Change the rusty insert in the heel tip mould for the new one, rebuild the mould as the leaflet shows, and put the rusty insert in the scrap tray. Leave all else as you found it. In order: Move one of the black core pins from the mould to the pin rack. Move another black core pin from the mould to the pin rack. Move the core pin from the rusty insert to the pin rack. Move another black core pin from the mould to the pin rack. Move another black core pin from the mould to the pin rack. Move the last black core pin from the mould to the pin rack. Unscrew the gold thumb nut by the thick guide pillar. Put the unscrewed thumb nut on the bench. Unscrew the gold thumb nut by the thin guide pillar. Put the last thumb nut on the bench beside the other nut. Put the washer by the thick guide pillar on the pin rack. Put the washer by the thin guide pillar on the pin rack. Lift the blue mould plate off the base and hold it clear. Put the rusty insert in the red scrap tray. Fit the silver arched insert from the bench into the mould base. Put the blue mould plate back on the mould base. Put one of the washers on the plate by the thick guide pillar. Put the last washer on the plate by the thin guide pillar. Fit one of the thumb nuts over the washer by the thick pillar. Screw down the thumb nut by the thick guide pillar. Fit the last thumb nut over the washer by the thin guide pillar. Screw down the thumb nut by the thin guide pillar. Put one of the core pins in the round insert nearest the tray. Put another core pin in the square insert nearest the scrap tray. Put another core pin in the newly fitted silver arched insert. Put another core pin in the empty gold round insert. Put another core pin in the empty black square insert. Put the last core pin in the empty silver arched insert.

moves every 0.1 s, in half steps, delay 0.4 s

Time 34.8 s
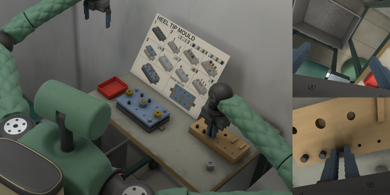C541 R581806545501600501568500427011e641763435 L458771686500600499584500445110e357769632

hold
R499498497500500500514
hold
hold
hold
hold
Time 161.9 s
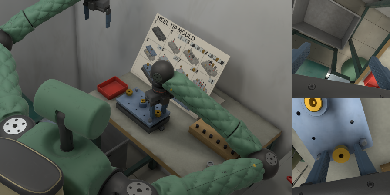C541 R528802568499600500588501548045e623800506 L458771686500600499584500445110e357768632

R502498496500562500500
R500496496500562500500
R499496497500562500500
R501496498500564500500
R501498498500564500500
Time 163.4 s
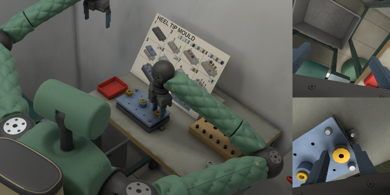C541 R528802568500600500532500405045e625794503 L458771686500600499584500445110e357768632

R499498497500564500500
R499498497500562500500
R499498497500562500500
R501498498500562500500
R501496498500562500500
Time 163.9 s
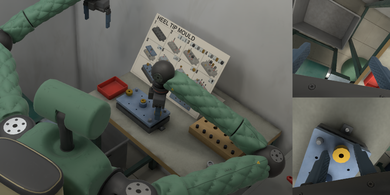C541 R528802568500600500475500403045e626792503 L458771686500600499584500445110e357768632

R502496496500564500500
R502498496500554500500
R501498498500530500500
hold
hold
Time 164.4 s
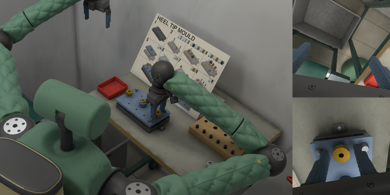C541 R528802568500600500430500429045e626790502 L458771686500600499584500445110e357768632

hold
R500498496
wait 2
R501496498500500500496
hold
R499498497502500501496
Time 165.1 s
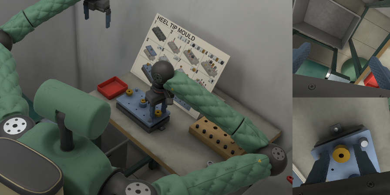C541 R529802568500600500418500443045e626789502 L458771686500600499584500445110e357768632

hold
R502498496500500500496
hold
R499496497500500500496
hold
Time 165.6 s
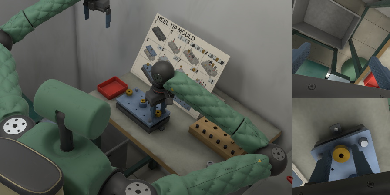C541 R528802568500600500418500443037e626789502 L458771686500600499584500445110e357768632

R501498498500500500496
hold
R501498498500500500496
R499498497500500500505
hold
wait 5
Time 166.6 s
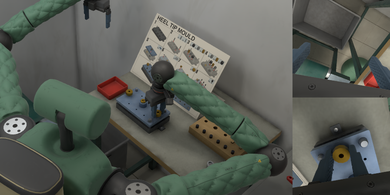C541 R529802568500600500418500443029e626789502 L458771686500600499584500445110e357768632

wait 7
R501496498
hold
hold
hold
R501496498502490501500
R501496498502462501500
R501496498500434500500
R500496496500420500500
R500496496502420501500
R500496496502418501500
R499496497502420501500
R501496498501420498500
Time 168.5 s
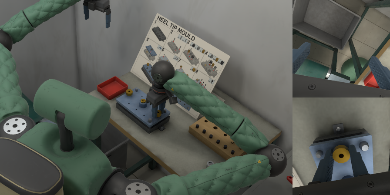C541 R528802568500600500441500419029e626791502 L458771686500600499584500445110e357768632

R501496498501418498500
R501496498502418501500
R501496498502420501500
R501496498502418501500
R499498497500418500500
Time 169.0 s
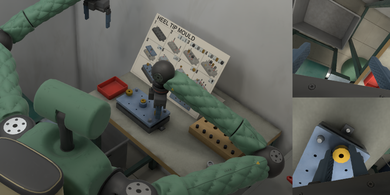C541 R528802568500600500512500401029e625794503 L458771686500600499584500445110e357768632

R499498497502420501500
R499498497502420501500
R502496496502420501500
R502496496502420501500
R502496496501420498500
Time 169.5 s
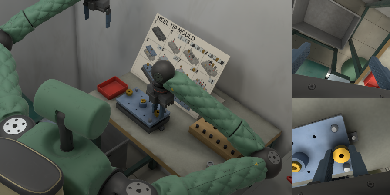C541 R528802568499600500571500430029e624796504 L458771686500600499584500445110e357768632

R501496498501420498500
R501496498502420501500
R501496498502418501500
R499496497500428500500
R499496497500458500500
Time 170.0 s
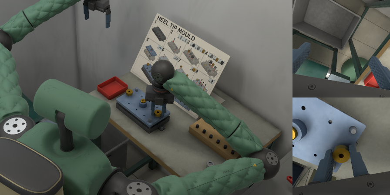C541 R528802568499600500600501504029e623799506 L458771686500600499584500445110e357768632

hold
hold
hold
hold
Re504494497
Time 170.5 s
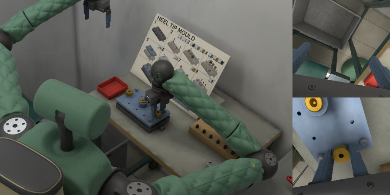C541 R528802568499600500583501556029e622801506 L459771686500600499584500445110e357768632

R501494498
R499498497
R501498498
hold
hold
hold
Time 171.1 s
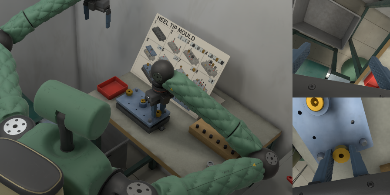C541 R528802568499600500583501556029e623799506 L458771686500600499584500445110e357768632

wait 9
R500498496
hold
hold
R500498496500500500516
hold
hold
R501496498
hold
hold
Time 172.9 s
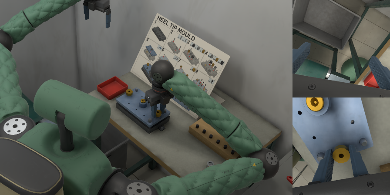C541 R528802568499600500583501556043e623799506 L458771686500600499584500445110e357768632

hold
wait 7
R499498497500508500500
R499498497500530500500
R501498498500552500500
R502498496500562500500
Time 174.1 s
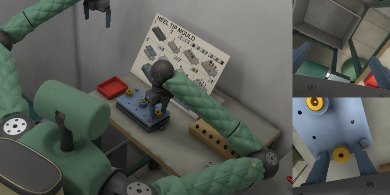C541 R528802568499600500583501556045e623799506 L458771686500600499584500445110e357768632

R500498496500562500500
R499496497500562500500
R501496498500562500500
R501496498500564500500
R500498496500564500500
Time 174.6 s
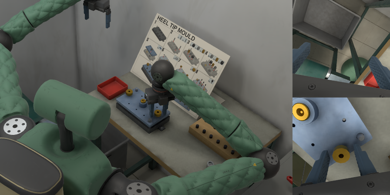C541 R528802568499600500598501521045e623798505 L458771686500600499584500445110e357768632

R500498496500564500500
R501498498500564500500
R501496498500562500500
R501498498500560500500
R499498497502562501500
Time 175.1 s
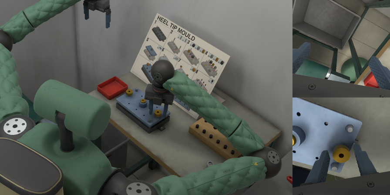C541 R528802568499600500593501464045e624796504 L458771686500600499584500445110e357768632

R499496497502562501500
R501496498500564500500
R501496498500564500500
R499498497500564500500
R499498497500562500500
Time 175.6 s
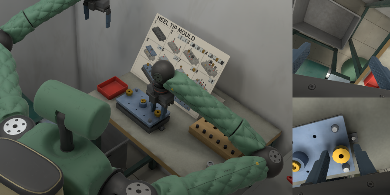C541 R528802568500600501563501422045e625794504 L458771686500600499584500445110e357768632

R501498498500562500500
R501498498500562500500
R502498496499564502500
R500496496500564500500
R499496497500562500500
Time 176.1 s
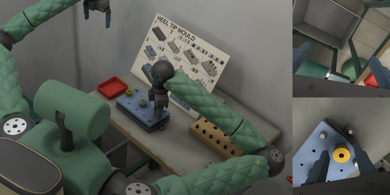C541 R528802569500600501510501400045e625792503 L458771686500600499584500445110e357768632

R499496497502562501500
R502498496500562500500
R502498496500564500500
R501498498500554500500
R501498498500532500500
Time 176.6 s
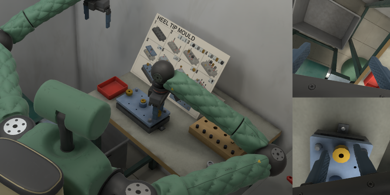C541 R528802568500600500449500414045e626789502 L458771686500600499584500445110e357768632

hold
hold
R499496497
hold
hold
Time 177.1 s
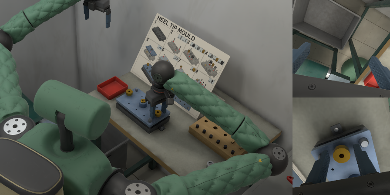C541 R529802568500600500417500445045e627787501 L458771686500600499584500445110e357768632

hold
R499498497500500500496
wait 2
R501496498502500501496
hold
R502498496500500500496
hold
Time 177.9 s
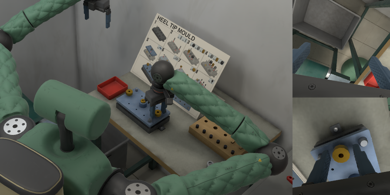C541 R528802568500600500417500444041e626787502 L458771686500600499584500445110e357768632

R499498497500500500496
hold
R501498498500500500496
hold
R501498498500500500496
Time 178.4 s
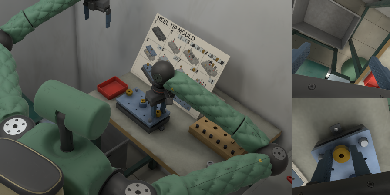C541 R529802568500600500417500444033e627787501 L458771686500600499584500445110e357768632

hold
R501496498500500500505
hold
hold
hold
hold
R499496497
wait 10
R499496497502490501500
R499496497502460501500
R502496496500432500500
R502496496500420500500
R502496496502420501500
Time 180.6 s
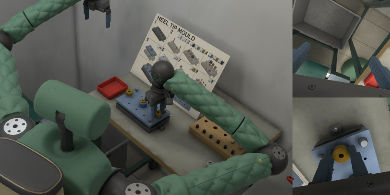C541 R529802568500600500417500444029e627788502 L458771686500600499584500445110e357768632

R502496496502420501500
R502496496500418500500
R501496498501418498500
R501496498503418499500
R502496496502420501500
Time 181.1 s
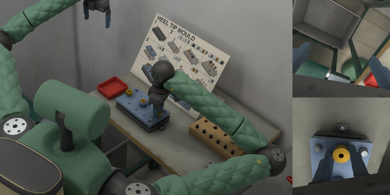C541 R528802568499600500467500406029e626791502 L458771686500600499584500445110e357768632

R502496496500418500500
R499498497501420498500
R499498497503420499500
R499498497502418501500
R499498497500420500500
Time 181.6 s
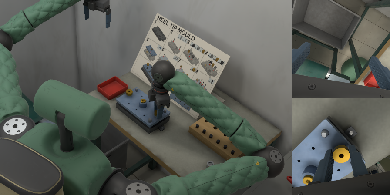C541 R528802568499600500540501408029e625794503 L458771686500600499584500445110e357768632

R499498497500418500500
R499498497500418500500
R499496497500420500500
R501496498502420501500
R501496498502420501500
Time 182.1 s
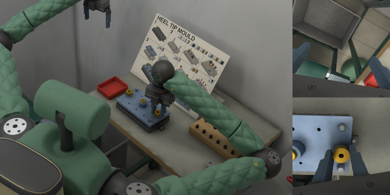C541 R528802568499600500592501460029e623797505 L458771686500600499584500445110e357768632

R500498496500420500500
R499498497500428500500
R499498497500460500500
R499496497500486500500
hold
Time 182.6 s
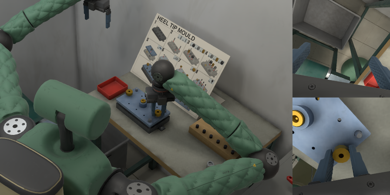C541 R528802568499600500594501533029e622800506 L458771686500600499584500445110e357768632

hold
hold
hold
Re505492496
hold
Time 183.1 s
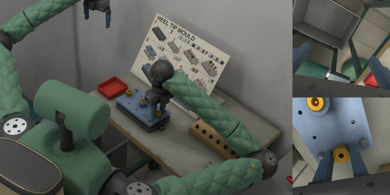C541 R528802568499600500583501556029e622801507 L458771686500600499584500445110e357768632

R501494498e505486494
R501498498e500506500
hold
hold
R499496497
hold
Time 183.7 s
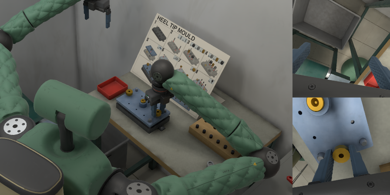C541 R528801568499600500583501556029e623798506 L458771686500600499584500445110e357768632

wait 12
R499498497500500500516
hold
hold
hold
hold
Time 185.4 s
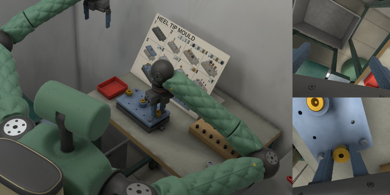C541 R528802568499600500583501556029e623799506 L458771686500600499584500445110e357769632

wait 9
R501496498500500500496
hold
hold
R500498496500500500496
hold
R501498498502500501496
